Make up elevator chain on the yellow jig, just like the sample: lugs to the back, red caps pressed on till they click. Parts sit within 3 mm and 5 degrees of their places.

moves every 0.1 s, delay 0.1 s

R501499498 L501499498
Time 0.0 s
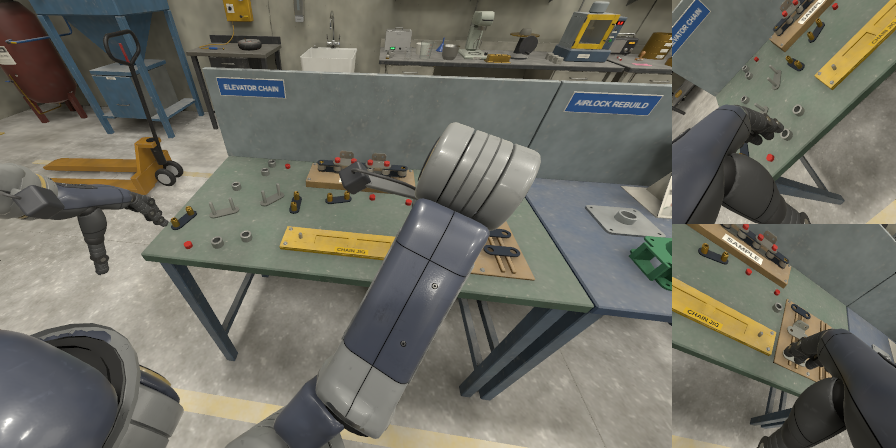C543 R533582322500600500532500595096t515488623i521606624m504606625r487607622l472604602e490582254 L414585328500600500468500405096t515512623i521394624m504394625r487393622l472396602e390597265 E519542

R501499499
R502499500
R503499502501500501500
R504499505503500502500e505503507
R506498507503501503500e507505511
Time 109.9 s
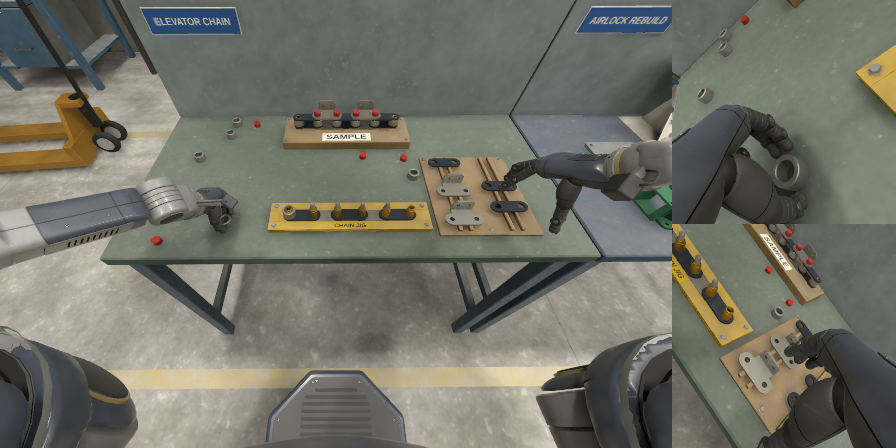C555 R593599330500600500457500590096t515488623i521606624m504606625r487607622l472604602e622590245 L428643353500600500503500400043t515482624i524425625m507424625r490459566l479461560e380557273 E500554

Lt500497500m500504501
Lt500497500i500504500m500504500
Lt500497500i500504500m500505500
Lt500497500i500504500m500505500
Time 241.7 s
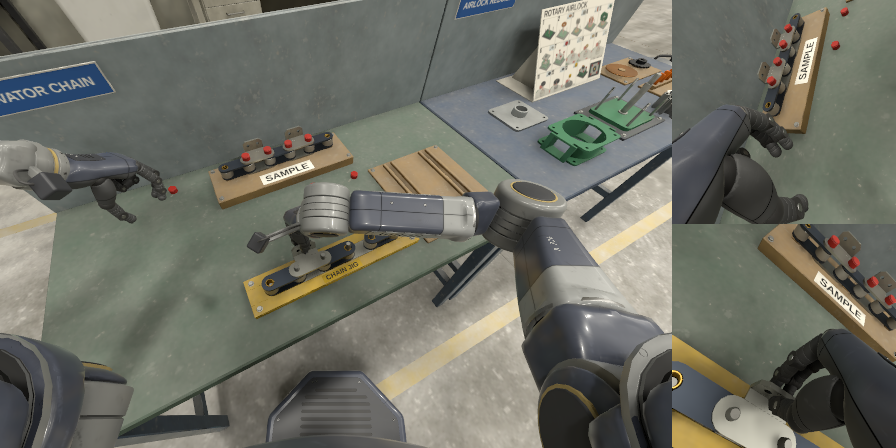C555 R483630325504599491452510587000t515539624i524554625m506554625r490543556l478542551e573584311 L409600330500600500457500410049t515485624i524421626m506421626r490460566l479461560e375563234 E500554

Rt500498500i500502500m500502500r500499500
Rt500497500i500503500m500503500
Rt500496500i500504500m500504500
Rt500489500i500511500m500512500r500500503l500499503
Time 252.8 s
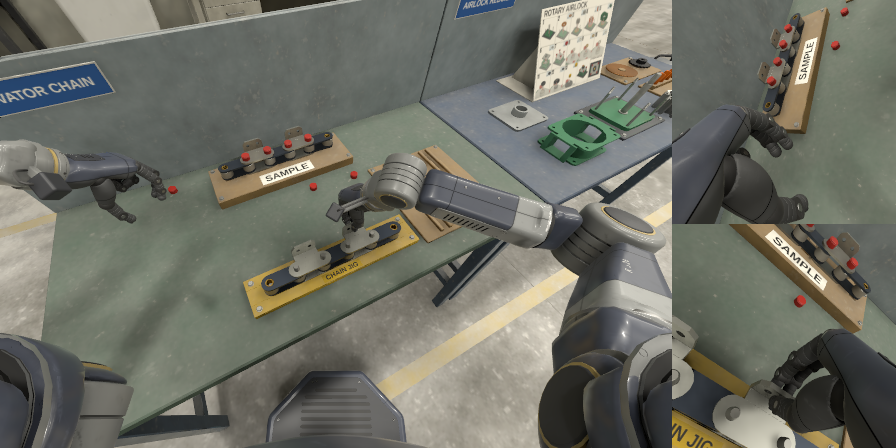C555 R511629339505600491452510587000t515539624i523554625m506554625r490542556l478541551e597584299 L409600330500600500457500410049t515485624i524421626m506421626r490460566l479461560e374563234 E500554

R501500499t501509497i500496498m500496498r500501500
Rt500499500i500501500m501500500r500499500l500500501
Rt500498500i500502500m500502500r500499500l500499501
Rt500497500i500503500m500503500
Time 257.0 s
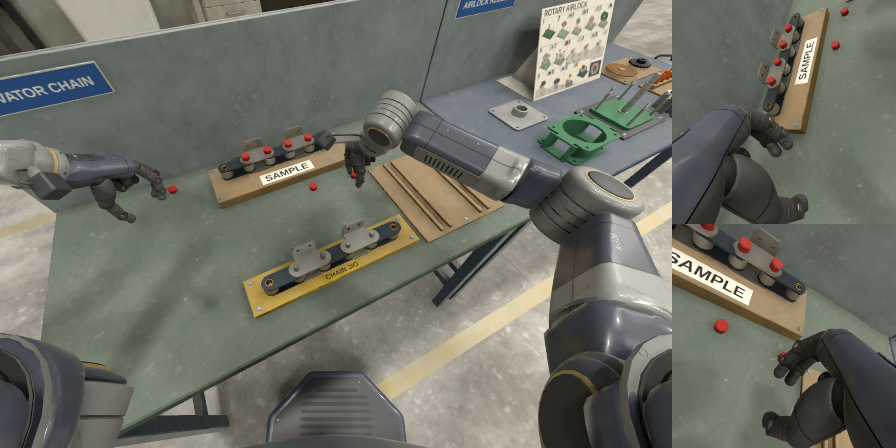C555 R514618371501600494480506598036t515521624i523572625m507572625r490540566l479539560e587575308 L409600330500600500457500410049t515485624i524421626m506421626r490460566l479461560e374563234 E500554

R504509547503514500500e469498512
R504515541503512500500e470499510
R503521531503509500500e475503506
R503524520502507500500
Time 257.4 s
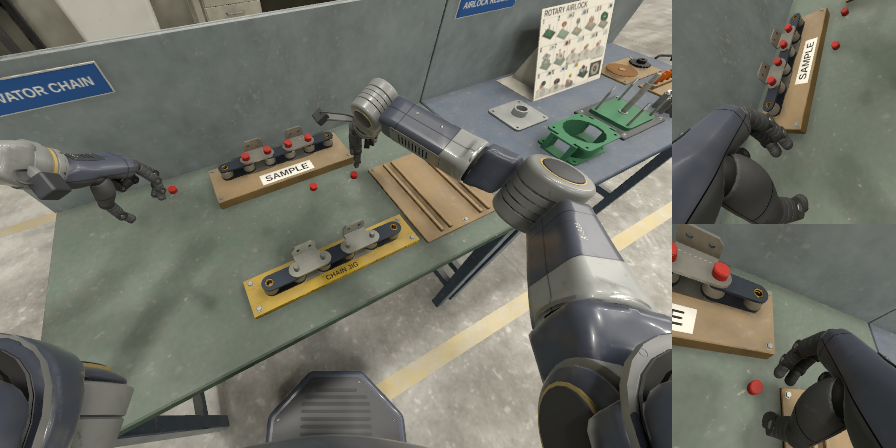C555 R515622392500600498501502600036t515521624i523572625m507572625r490540566l479539560e574574313 L409600330500600500457500410049t515485624i524421626m506421626r490460566l479461560e375563234 E500554

R502521510
R501516503
R501509500
hold
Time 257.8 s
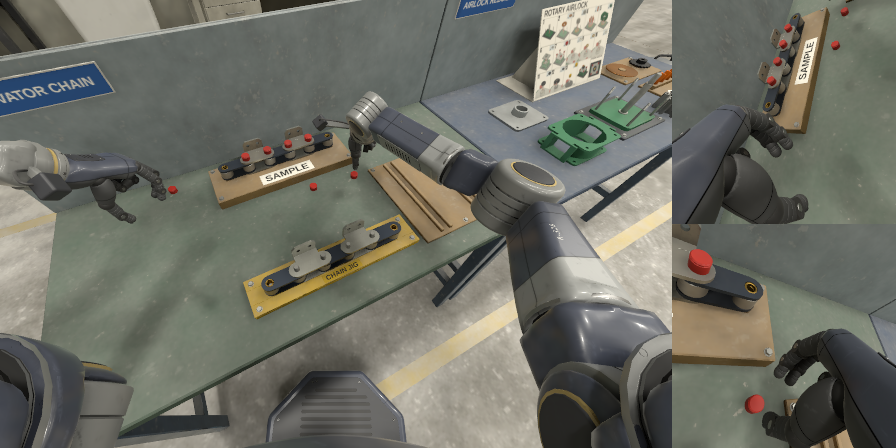C555 R515631398500600499507501600036t515521624i523572625m507572625r490540566l479539560e568577314 L409600330500600500457500410049t515485624i524421626m506421626r490460566l479461560e375563234 E500554

hold
hold
R501505498501500500500
R501512498
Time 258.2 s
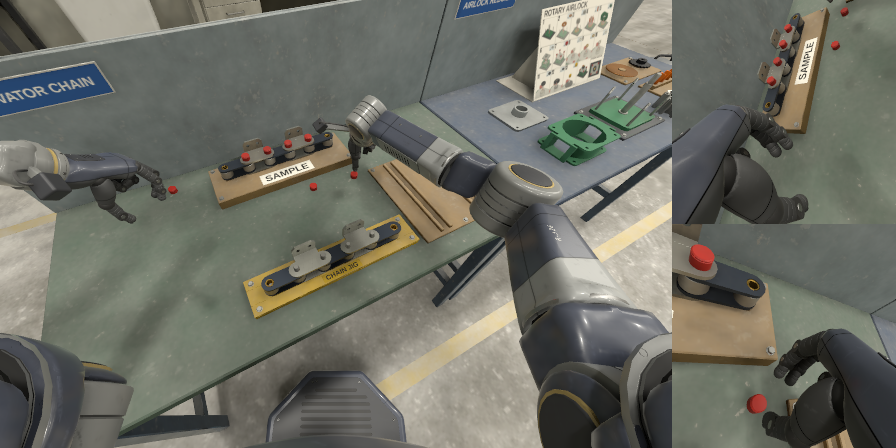C555 R515633398500600500507500600036t515521624i523572625m507572625r490540566l479539560e568578314 L409600330500600500457500410049t515485624i524421626m506421626r490460566l479461560e375563234 E500554

R501519499
R500522499
R500518498
R501512498501501501500
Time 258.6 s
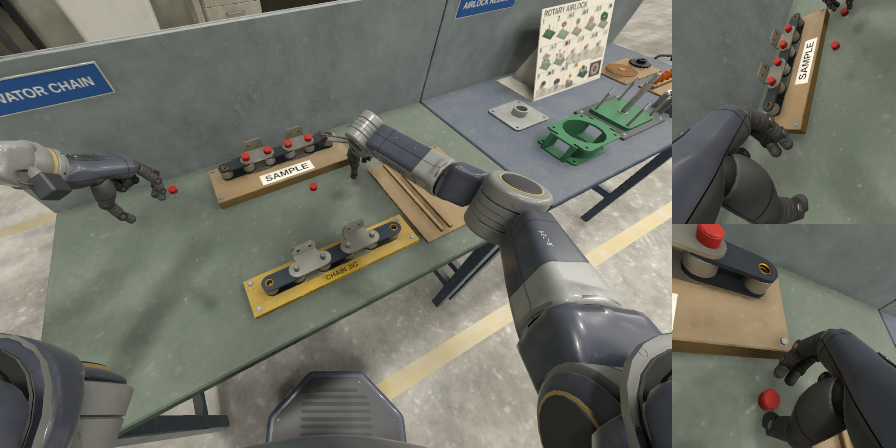C555 R515641398500600500507500600036t515521624i523572625m507572625r490540566l479539560e567581313 L409600330500600500457500410049t515485624i524421626m506421626r490460566l479461560e375563234 E500554

R501505499
R501501499500500500500
hold
hold
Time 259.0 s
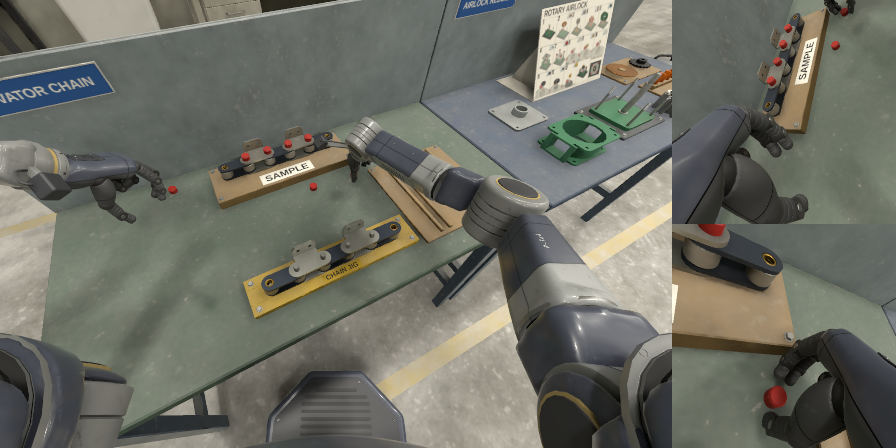C555 R515643398500600500508500600036t515521624i523572625m507572625r490540566l479539560e566583312 L409600330500600500457500410049t515485624i524421626m506421626r490460566l479461560e375563234 E500554

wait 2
Rt500506500i500496500m500495500
hold
Ri500496500m500495500
Rt500505500i500496500m500495500
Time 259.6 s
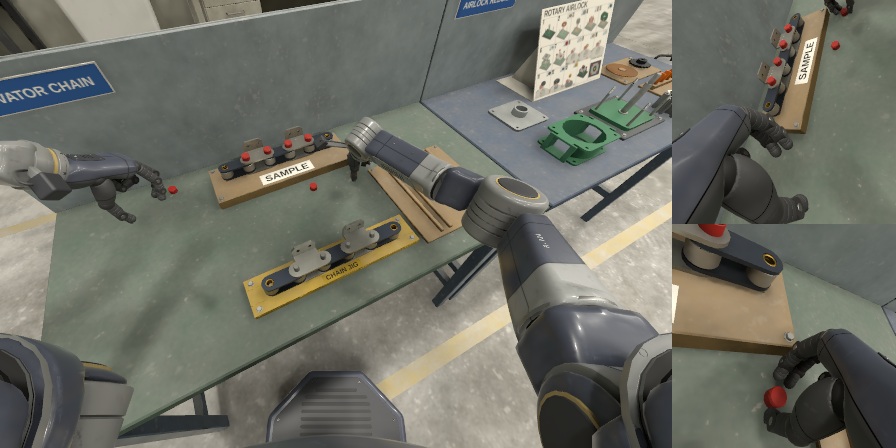C555 R515643398500600500508500600027t515526624i523569625m507568625r490540566l479539560e566583312 L409600330500600500457500410049t515485624i524421626m506421626r490460566l479461560e375563234 E500554

Rt500504500i500496500m500495500
Rt500504500i500496500m500495500
Rt500504500i500496500m500495500
Rt500499500i500496500m499500500
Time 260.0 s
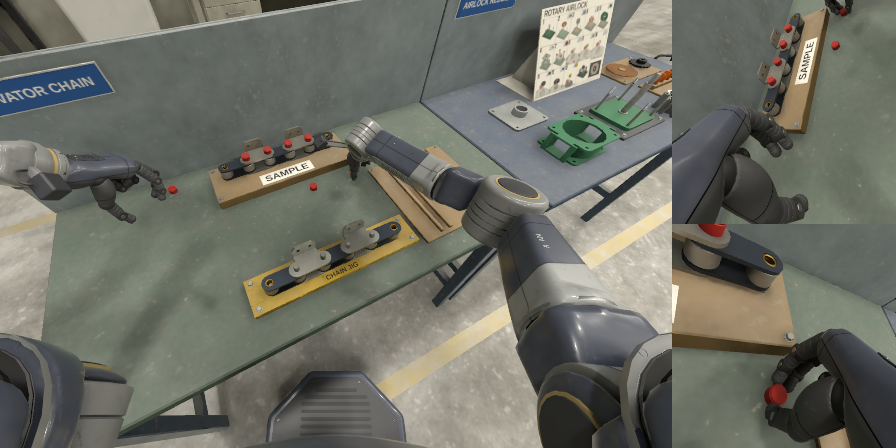C555 R515643398500600500508500600019t515530625i523565625m507563626r490540566l479539560e566583312 L409600330500600500457500410049t515485624i524421626m506421626r490460566l479461560e375563234 E500554

Rt500501500i501500500m500499500
Rt500510497i500497499m500495498r500500499l500500499
Rt502519494i499494498m500491496r500500497l501500497
hold
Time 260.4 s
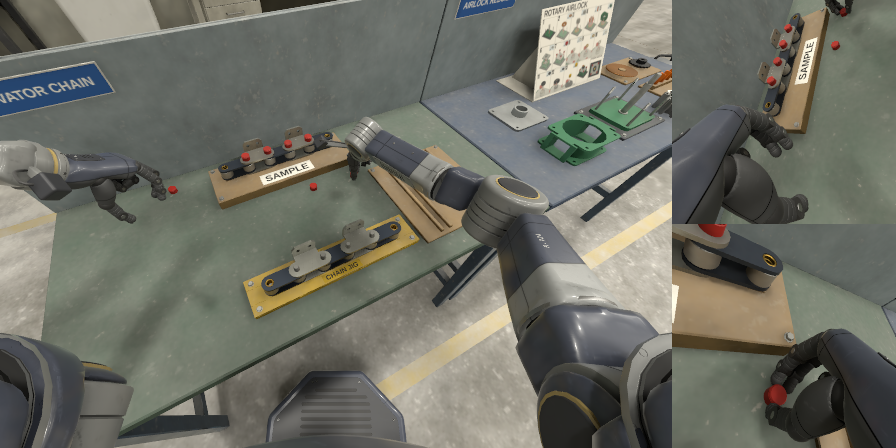C555 R515643398500600500508500600015t515532624i524563625m507561625r490540565l479539559e566583312 L409600330500600500457500410049t515485624i524421626m506421626r490460566l479461560e375563234 E500554

Ri498492498r500500497l501501497
Rt501515495r500500497l501500497
hold
Rr500500497l500500498
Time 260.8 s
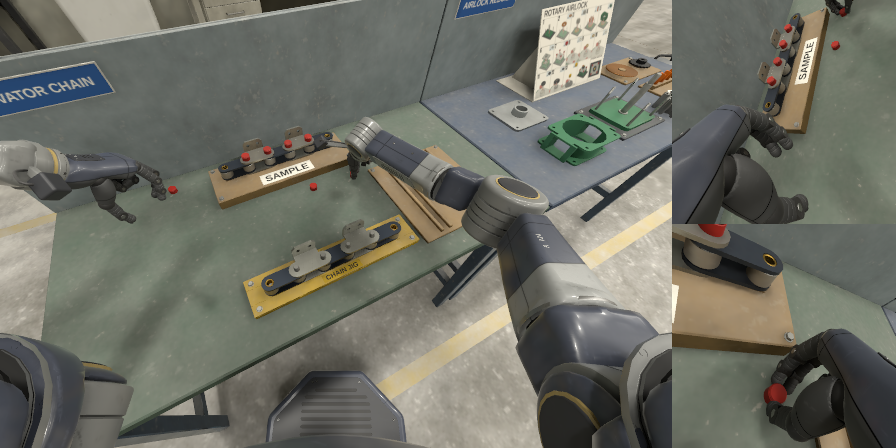C555 R515643398500600500508500600015t516532624i523564626m506561625r490540561l480539555e566583312 L409600330500600500457500410049t515485624i524421626m506421626r490460566l479461560e375563234 E500554

hold
R501496499r500501497l500501498
R501490499
R501481497e504490503
R502472495i499491497r499501498l500501499e508486503
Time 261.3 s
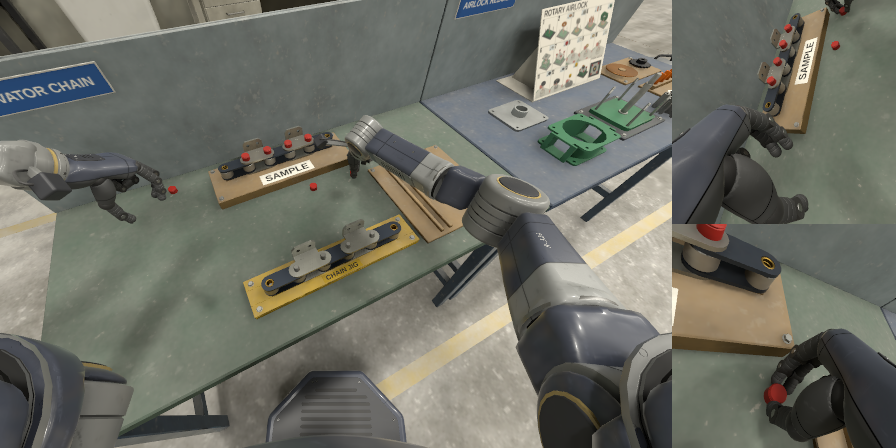C555 R515642398500600500508500600015t516532624i523564626m506561625r490541558l479540553e566582312 L409600330500600500457500410049t515485624i524421626m506421626r490460566l479461560e375563234 E500554

R503466490501501500500e511487502
R503464484501502500500e514488500
R504467476500503500500t501516495r500501499l500501499e517490498
R505472469500504501500t502518494i499490497m499491497r500502499e521491496
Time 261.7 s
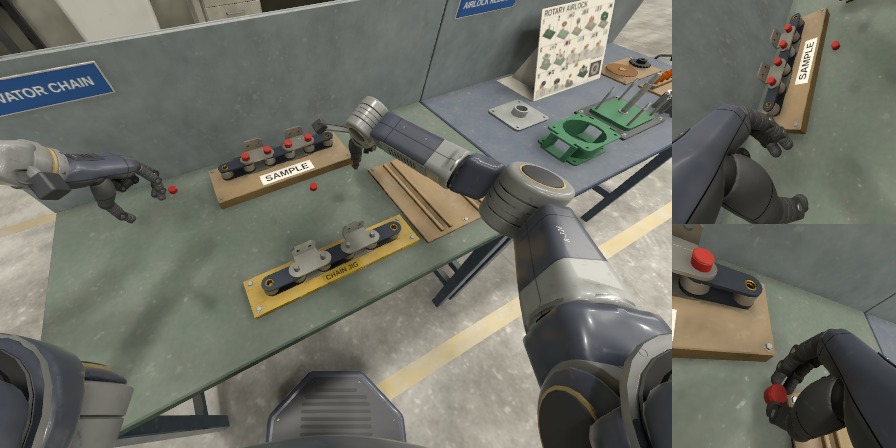C555 R515628394500600502509498600015t515532624i524563625m506561625r490542557l479541552e572577313 L409600330500600500457500410049t515485624i524421626m506421626r490460566l479461560e375563234 E500554

R506479461501504501500t502520493i498489496m499490496e522496494
R507486454501505500500t502522492e522499492
R507492450500506500500e520502491
R507496449500506500500e517505491
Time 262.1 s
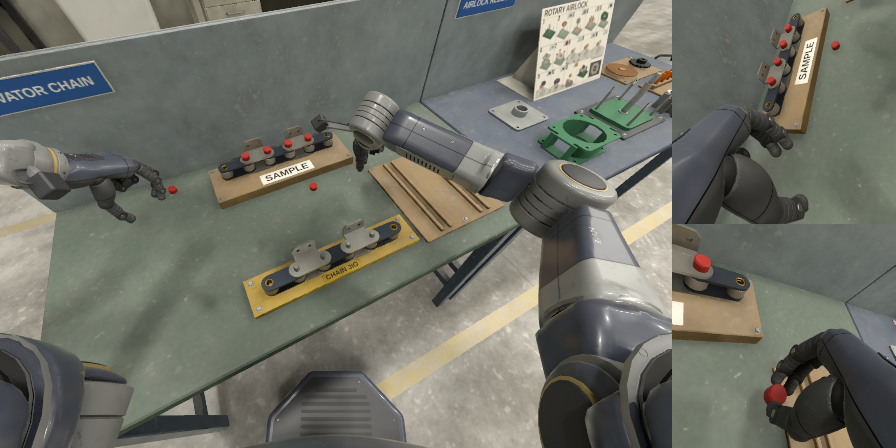C555 R518618378499600503515497599014t515532624i523563625m506560625r490543556l478542551e583574310 L409600330500600500457500410049t515485624i524421626m506421626r490460566l479461560e374563234 E500554

R507500448501506501500e516507490
R507502447501506501500e512508491
R507504448500506500500e509509492
R507506450500506500500e506510493
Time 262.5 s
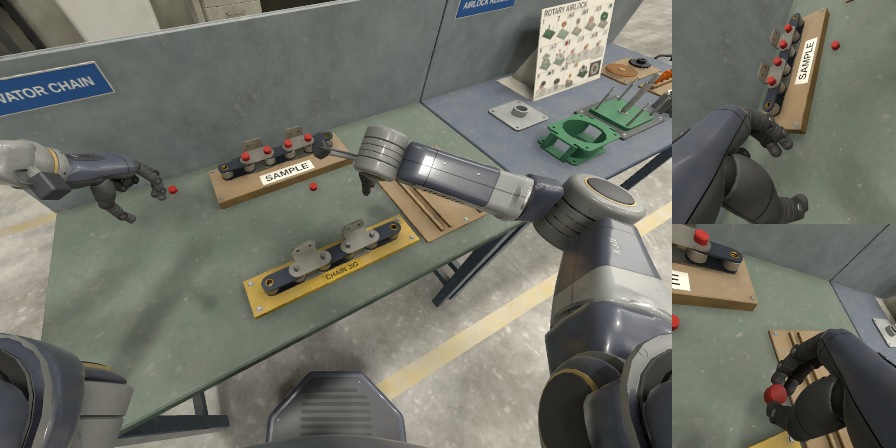C555 R521618353499600506525495597014t515533624i523563625m506560625r490543556l478542551e591578305 L409600330500600500457500410049t515485624i524421626m506421626r490460566l479461560e374563234 E500554

R506509457500505500500e504511494
R505513466500504500500e501512495
R503515477500503500500
R502514487
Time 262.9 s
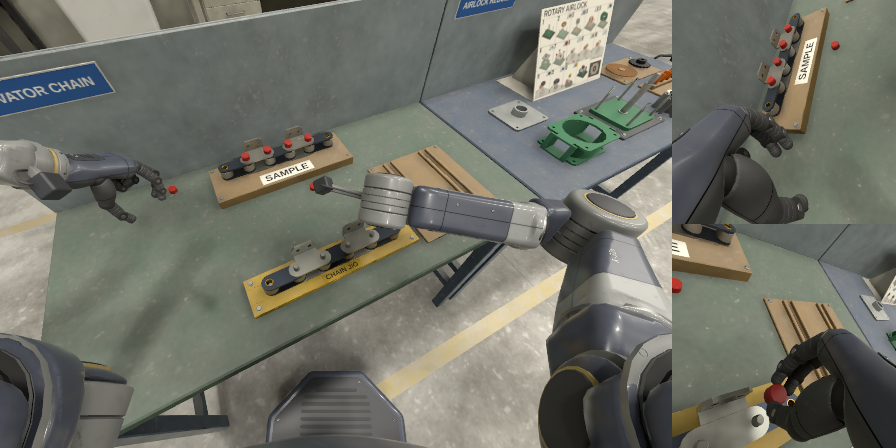C555 R523621338499600507532494595014t515533624i523563625m506560625r490543556l478542551e593582303 L409600330500600500457500410049t515485624i524421626m506421626r490460566l479461560e374563235 E500554

R501510494
hold
R501501499t501518494i499490497m500493497
Rt501514496i499492498m500494498
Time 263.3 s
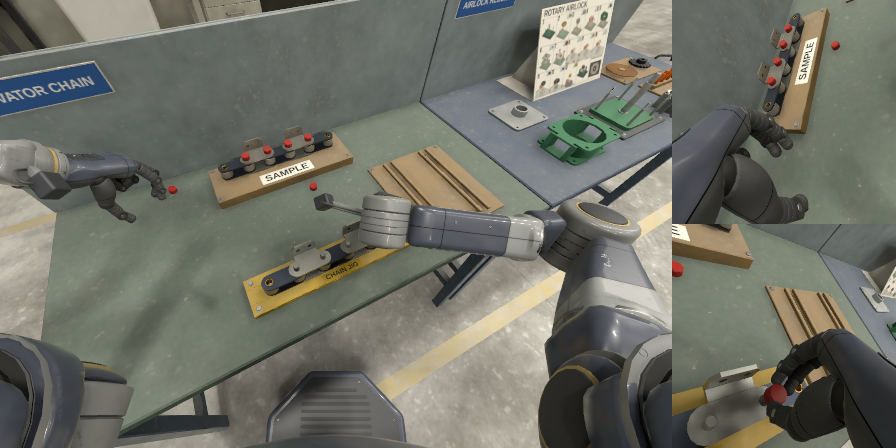C555 R523626335499600507533494594014t515533624i523563625m506560625r490543556l478542551e593585302 L409600330500600500457500410049t515485624i524421626m506421626r490460566l479461560e374563234 E500554

hold
R501500499499500500500
R500501500498500500500
R500503500498500501500
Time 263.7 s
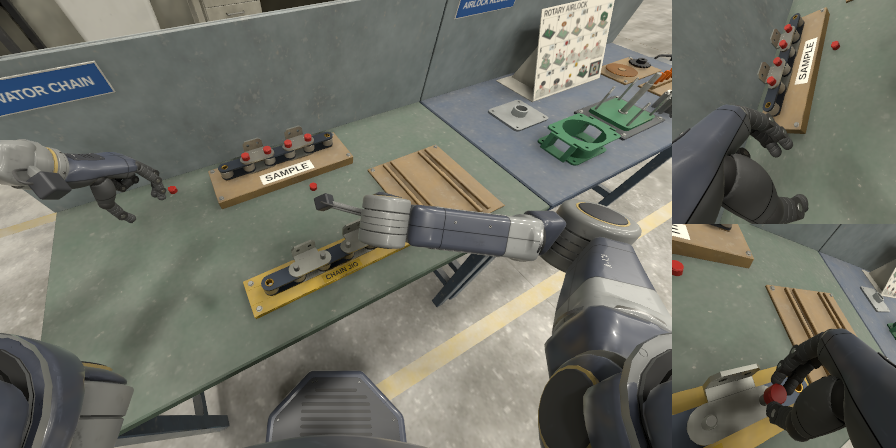C555 R523626335499600506533495594015t515532624i523563625m506561625r490543556l478542551e593585302 L409600330500600500457500410049t515485624i524421626m506421626r490460566l479461560e374563234 E500554

R501505499
R501507499
R501507499
R501507499
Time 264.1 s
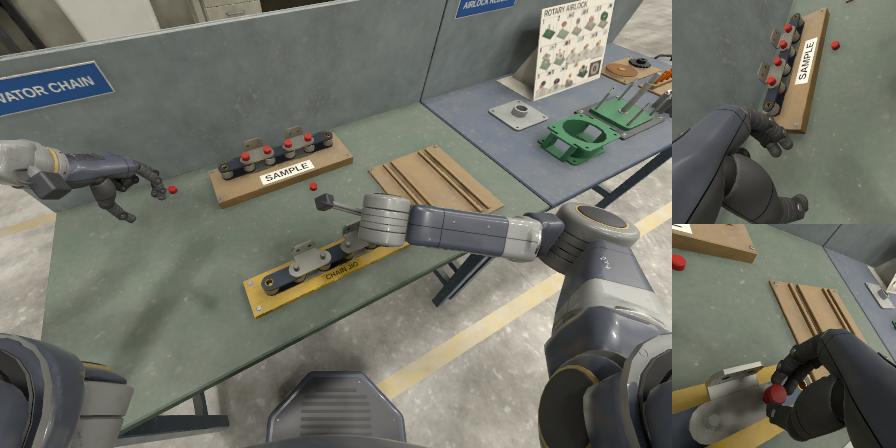C555 R523628335498600504533496594015t515532624i523563625m506560625r490543556l478542551e593586301 L409600330500600500457500410049t515485624i524421626m506421626r490460566l479461560e374563234 E500554

R501507499
R501507499
R501509499t501517495i499490497m500493497e501501499
R502509499t501519494m500492497
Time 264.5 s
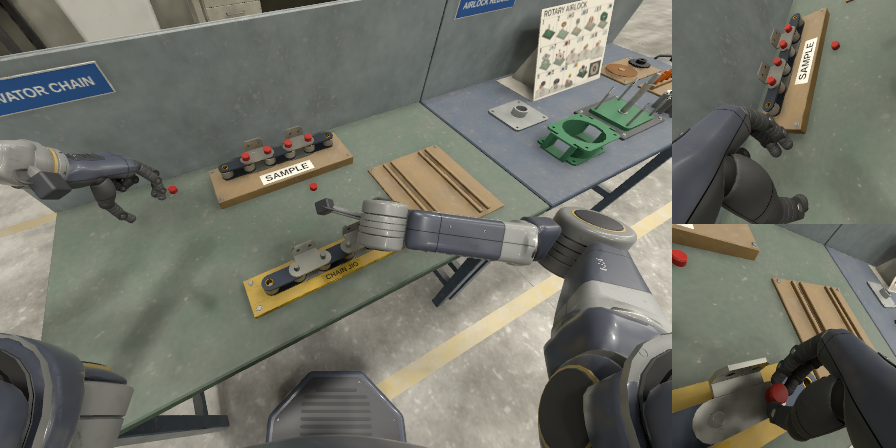C555 R523631335498600505533496594013t515533624i523562625m506560625r490543556l478542551e593587300 L409600330500600500457500410049t515485624i524421626m506421626r490460566l479461560e375563235 E500554

Rt502520493i498489496
R502506500t502521492i498490496m500490495
R502503500
R502500500
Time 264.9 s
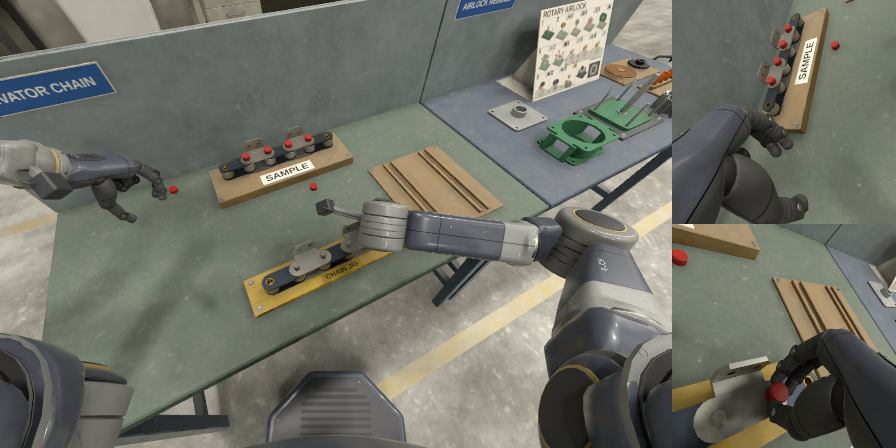C555 R523631335498600505533496594012t516534624i524562625m506560625r490543556l478542551e593587301 L409600331500600500457500410049t515485624i524421626m506421626r490460566l479461560e375563235 E500554

R501497499
R501496499
hold
hold
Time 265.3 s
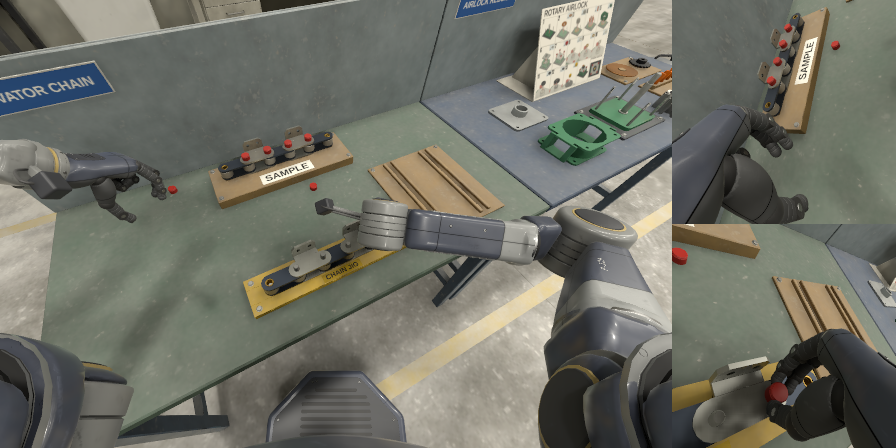C555 R523631334498600504533497594013t516533624i524563625m506560625r490543556l478542551e593587300 L409600330500600500457500410049t515485624i524421626m506421626r490460566l479461560e374563234 E500554

R501499498500500500500
hold
hold
hold
R501499499
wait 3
Rt501515495i499493498m499493497 L500499501500497500500t500495500i500505500m500506500
Rt500504499i500498499m500498499 L498500504500494500500
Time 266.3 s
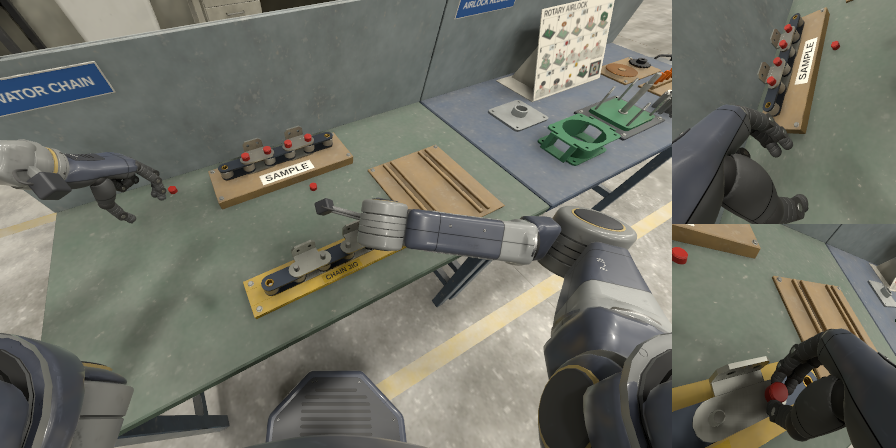C555 R523631334498600504533497594013t516534624i524563625m506560625r490543556l478542551e593587300 L409600330500600500457500410049t515485624i524421626m506421626r490460566l479461560e374563234 E500554

Rt500499500i500501500m500501500 L496501509500491501500t500495500i500505500
Rt500498500i500502500m500502500 L494501513500488501500t500496499m500502499
R501500499t500497500i500503500m500503500 L493501515500484500500t501489498i499506499m500505498r500500498l500499498
R501499499t500495500i500504500m500505500 L491501517500482500500t500498500i500502500m500502500r500501500l500499500e499489512
